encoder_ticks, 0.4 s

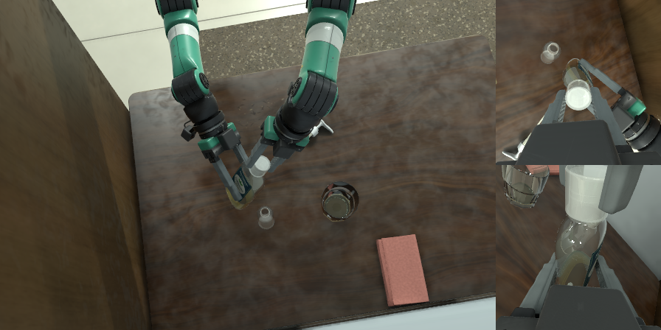R joints -2 13 95 21 -53 -54, 526 -116 89, 79 31 -53, 56 -71 43, 48. L joints -20 58 56 -160 96 -167, 508 -74 183, 15 -42 -90, -25 -89 38, 34. Torso joints 222. Camera 829 -91 1245, -29 -1 -96, 16 99 -6
2030,2192,3123,2287,1451,1434,48,1821,2707,2686,230,3142,143,34,222

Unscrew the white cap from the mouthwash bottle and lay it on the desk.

2019,2181,3127,2264,1482,1465,33,1822,2701,2702,232,3146,643,0,223
